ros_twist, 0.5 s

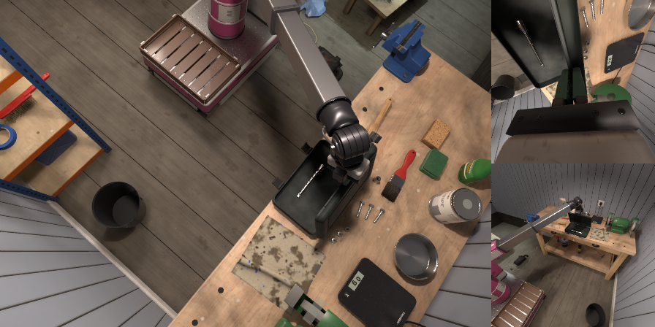R 613 991 226, 0 38 -92, 0 92 38, 5. Camera 1005 840 1081, -26 -10 -96, -64 76 9

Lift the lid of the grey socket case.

twist: {linear: {x: 0.001, y: 0.023, z: 0.008}, angular: {x: -0.12, y: 0.01, z: 0.00}}
gripper: {position: 0.000}
